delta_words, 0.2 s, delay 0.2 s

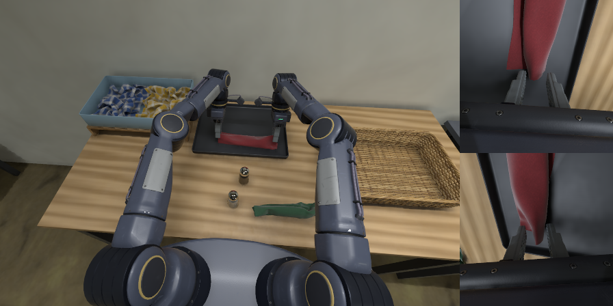R 189 670 549, -4 93 -36, 8 36 93, 30. L -50 670 572, -4 93 -36, -8 -37 -93, 30. Base. Head 5 55. Camera 710, 0 82 57, 100 0 0

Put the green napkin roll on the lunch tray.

R right 1 up 21 away 8 tipaway 5 open 3 L right 1 up 22 away 7 tipaway 5 open 5 B500500500 E500500
